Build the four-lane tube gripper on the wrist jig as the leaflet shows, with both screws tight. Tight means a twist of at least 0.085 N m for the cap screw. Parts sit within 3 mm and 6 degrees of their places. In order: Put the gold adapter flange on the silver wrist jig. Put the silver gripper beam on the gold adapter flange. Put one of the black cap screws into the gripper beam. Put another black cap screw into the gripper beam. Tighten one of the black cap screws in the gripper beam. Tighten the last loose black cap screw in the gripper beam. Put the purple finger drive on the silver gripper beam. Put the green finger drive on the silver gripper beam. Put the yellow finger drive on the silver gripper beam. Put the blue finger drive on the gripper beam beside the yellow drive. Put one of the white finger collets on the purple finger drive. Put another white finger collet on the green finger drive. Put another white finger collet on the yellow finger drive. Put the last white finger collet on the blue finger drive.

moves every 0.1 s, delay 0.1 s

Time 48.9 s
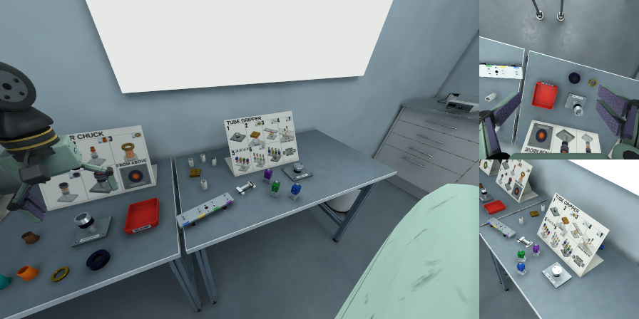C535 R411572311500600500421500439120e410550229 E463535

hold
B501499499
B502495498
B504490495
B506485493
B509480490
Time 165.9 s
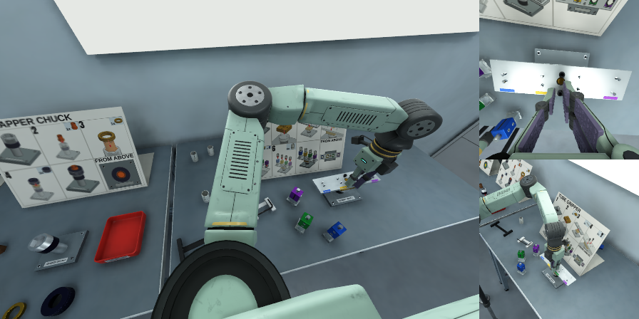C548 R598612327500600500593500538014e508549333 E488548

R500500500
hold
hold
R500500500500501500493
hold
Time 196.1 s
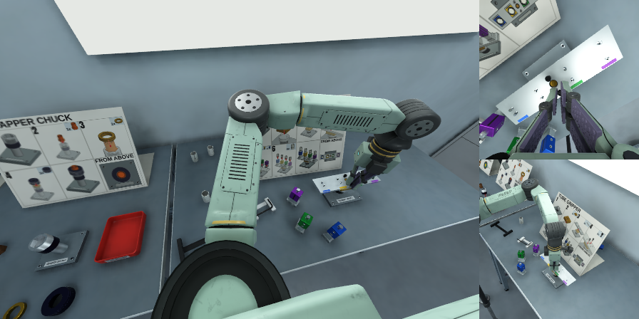C548 R598612328500600500593500463005e508554334 E488548

hold
R500501500500500500505
hold
hold
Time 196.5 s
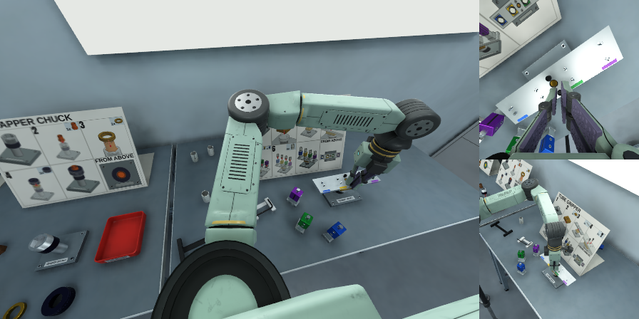C548 R598612328500600500593500463009e508554334 E488548

hold
hold
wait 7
R500500500500500500489
hold
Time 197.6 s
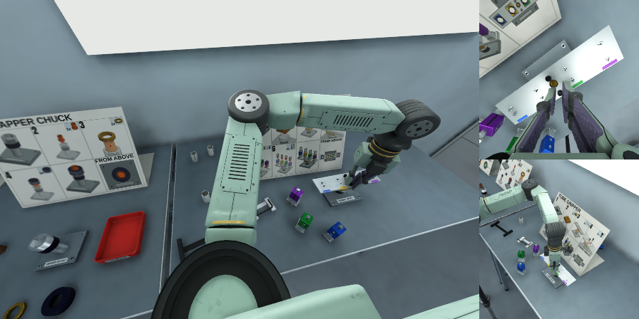C548 R598612328500600500593500463011e508554334 E488548

hold
hold
hold
hold
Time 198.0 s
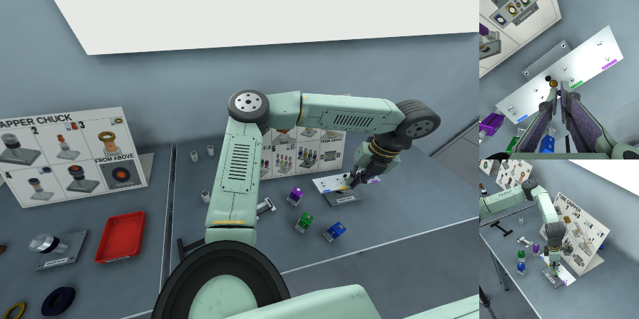C548 R598612328500600500593500463005e508554334 E488548

hold
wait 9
R500500500500503500500
R501500501500506500500
R501501501500508500500
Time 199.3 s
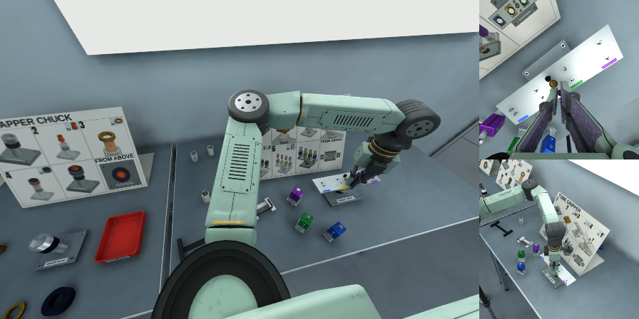C548 R598612328499600500591500459004e508554334 E488548

R501501500500508500500
R500501500500506499500
R500501500500504499500
R500501501500503500500
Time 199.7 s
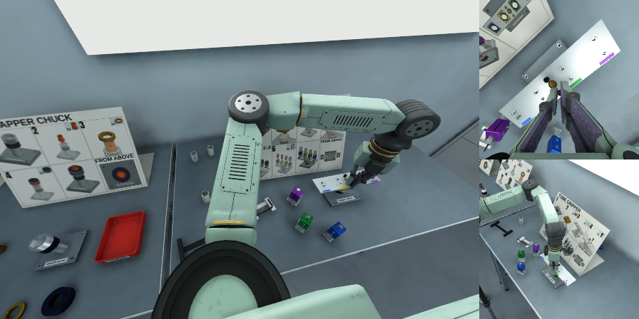C548 R598612328500600500588500452005e508555334 E488548

hold
R500501500500503500500
hold
R500501500500503500500
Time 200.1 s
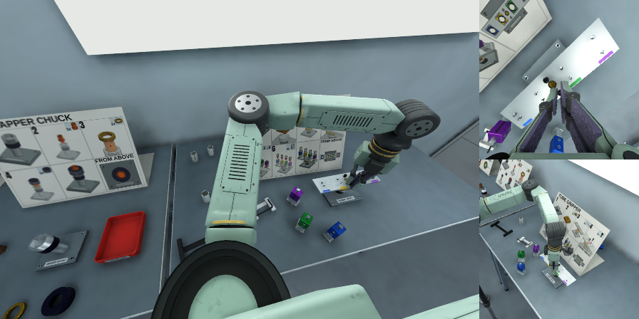C548 R598612328500600500586500449005e508555334 E488548

R500501501500503500500
R500501501500503500500
R500501500500503500500
R500501500500503500500
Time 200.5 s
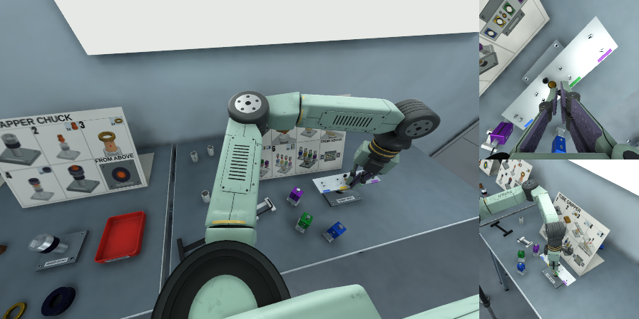C548 R598612328500600500584500446005e508555335 E488548

R500501500500503500500
hold
R500501500500503500500
R500501500500503500500
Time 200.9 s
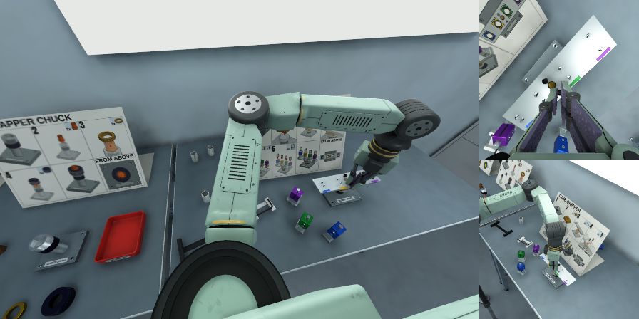C548 R598612328500600500583500444005e508555335 E488548

R500501500500503500500
R500501500500503500500
R500501500500503500500
R500501500500503500500
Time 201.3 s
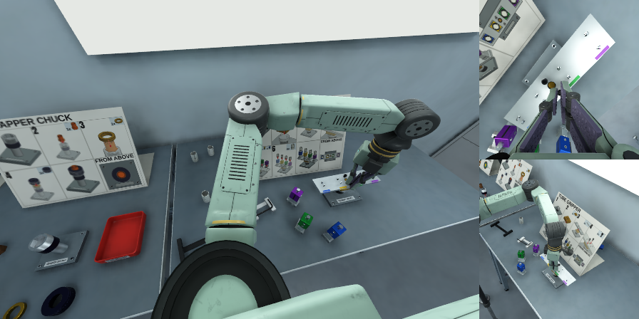C548 R598612328500600500580500441005e508555335 E488548

R500500500500500500500
hold
R500500500500499500500
hold
